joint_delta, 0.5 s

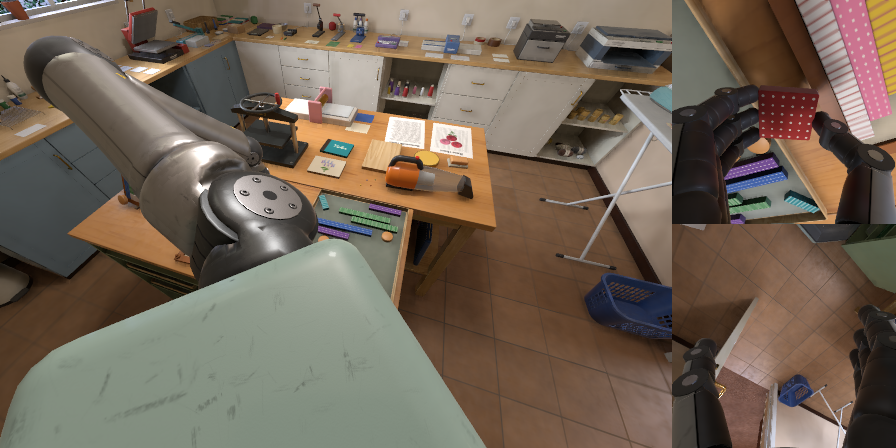R joints -3 135 20 123 -72 44 50, 390 -357 443, 0 0 -100, 0 100 0, 126, tips 0 -75 145, 23 74 147, 0 74 147, -23 74 147. L joints 61 122 -110 114 -42 3 3, 113 580 75, 3 -10 -99, -26 96 -10, 47, tips 0 35 145, 23 -30 146, 0 -30 147, -23 -30 147. Torso joints 868. Base. Head 64 52. Camera 84 68 729, 27 55 -79, 90 -44 0

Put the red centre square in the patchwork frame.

L409478487349542655129485t500489498i500506499m500506499r500506499 B500500500 E500500
